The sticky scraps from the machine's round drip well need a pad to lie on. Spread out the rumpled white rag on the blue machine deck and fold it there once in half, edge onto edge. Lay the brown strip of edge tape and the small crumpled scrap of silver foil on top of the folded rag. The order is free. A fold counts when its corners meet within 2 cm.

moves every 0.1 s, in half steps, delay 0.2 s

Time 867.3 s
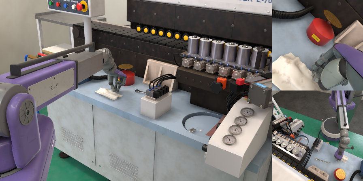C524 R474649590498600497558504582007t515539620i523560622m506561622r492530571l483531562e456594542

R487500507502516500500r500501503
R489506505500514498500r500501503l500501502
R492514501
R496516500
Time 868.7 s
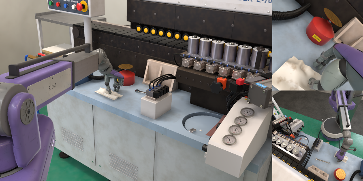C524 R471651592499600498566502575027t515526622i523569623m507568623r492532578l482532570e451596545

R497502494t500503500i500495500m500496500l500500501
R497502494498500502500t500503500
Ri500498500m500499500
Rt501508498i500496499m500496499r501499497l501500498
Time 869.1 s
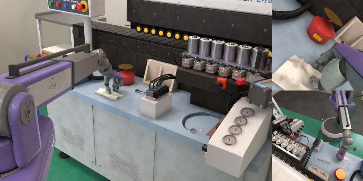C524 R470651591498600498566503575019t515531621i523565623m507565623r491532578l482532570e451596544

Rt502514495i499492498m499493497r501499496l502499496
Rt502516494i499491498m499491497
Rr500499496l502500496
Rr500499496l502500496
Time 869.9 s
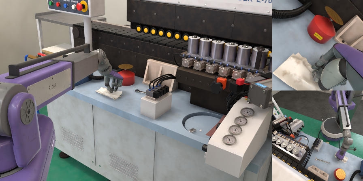C524 R470651591497600497566504575000t516544618i523557622m506556620r492530572l484531563e451596544

R498490498i499492498m500495498r500499496l500500497
R495476493498502502500t501510496m500494498r500499496
R491462489r500500496
R491456487498502504500l500501499
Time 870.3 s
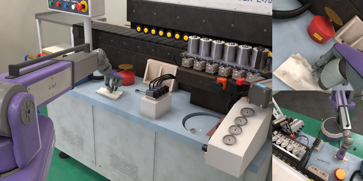C524 R469651590497600497566504575000t516544619i524557622m506555621r492529568l483530559e451595544

R489454485t501511496i498492498m500494498r500500497
R488452483500502498500
R484448480502504496500i498491497r500500498
R482448476505504494500
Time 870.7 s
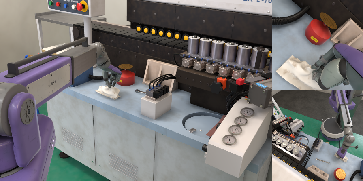C524 R467642588496600495567506574000t516544619i524557622m506555622r492528565l483531557e450588543

R480448476504506496500t501511495m499493497
R478444476504506496500
R478442476504508496500
R479442474505510494500
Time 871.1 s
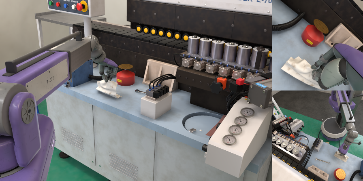C524 R464632584499600498570502572000t516544619i524557622m506555622r492528564l483531557e445581537

R477442473504510496500t501511495
R477444473502508496500
R484456480502506496500
R491476489
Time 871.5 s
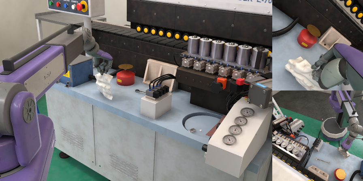C524 R460622579501600501574498568000t516545619i524557622m506554622r492528564l483531557e439572532

R496492496500502500500
hold
hold
hold
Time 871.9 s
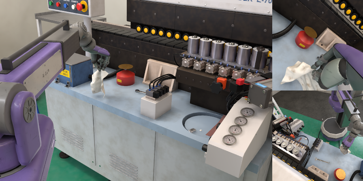C524 R458617577503600502576496565000t516545619i524557622m506554622r492528564l483531557e435568530

hold
hold
hold
hold
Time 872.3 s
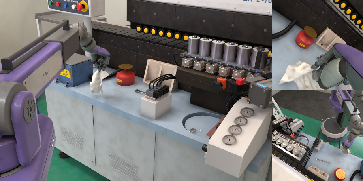C524 R458617577503600502576497565000t516545619i524557622m506554622r492528564l483531557e435568530

hold
hold
hold
hold
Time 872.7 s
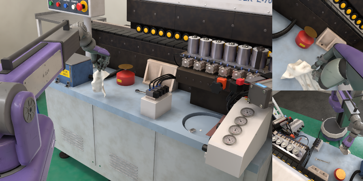C524 R458617577503600502576497565000t516545619i524557622m506554622r492528564l483531557e435568530

hold
hold
hold
hold
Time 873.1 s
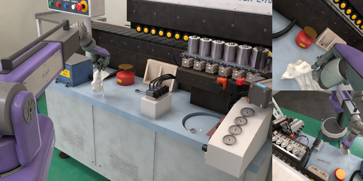C524 R458617577503600502576497565000t516545619i524557622m506554622r492528564l483531557e435568530

hold
hold
hold
hold
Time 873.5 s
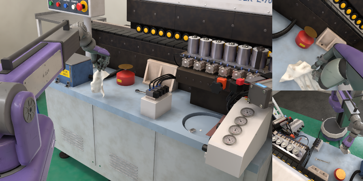C524 R458617577503600502576497565000t516545619i524557622m506554622r492528564l483531557e435568530

hold
hold
hold
hold
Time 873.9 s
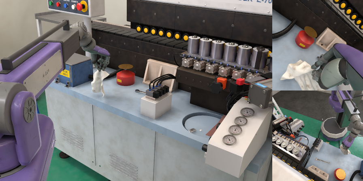C524 R458617577503600502576497565000t516545619i524557622m506554622r492528564l483531557e435568530

hold
hold
hold
hold
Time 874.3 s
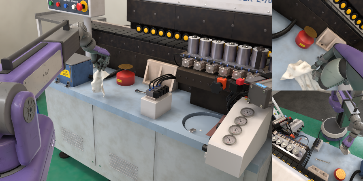C524 R458617577503600502576497565000t516545619i524557622m506554622r492528564l483531557e435568530

hold
hold
hold
hold
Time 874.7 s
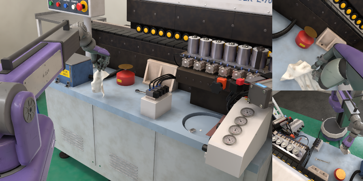C524 R458617577503600502576497565000t516545619i524557622m506554622r492528564l483531557e435568530

hold
hold
hold
hold
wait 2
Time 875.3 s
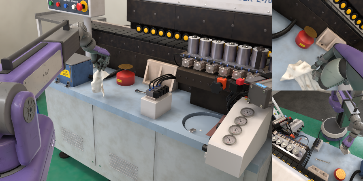C524 R458617577503600502576497565000t516545619i524557622m506554622r492528564l483531557e435568530

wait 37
R513510509500500502500
R524522519498500504500
R530530525495500506500
R530530525
R530530523498500504500
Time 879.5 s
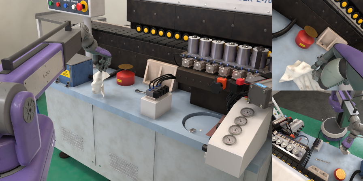C524 R460619579502600501576498565000t516545619i524557622m506554622r492528564l483531557e438570532

R530530523498500504500
R532528523498500504500
R532528523498500504500
R530528523498500504500
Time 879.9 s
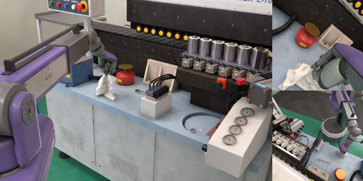C524 R465626584499600498576502565000t516545619i524557622m506554622r492528564l483531557e444574538

R528528523498500504500
R528526523498500502500
R530526523498500502500
R528526523
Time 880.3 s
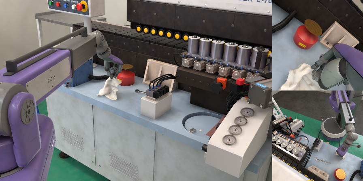C524 R471632589496600496576506565000t516545619i524557622m506554622r492528564l483531557e450578545

R528526523500500502500
R528524521500500502500
R526522521498500502500
R517512512
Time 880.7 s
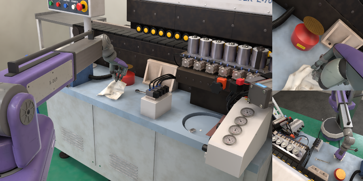C524 R477637594495600495575507565000t516545619i524557622m506554622r492528564l483531557e456583550

hold
R500498498
hold
hold
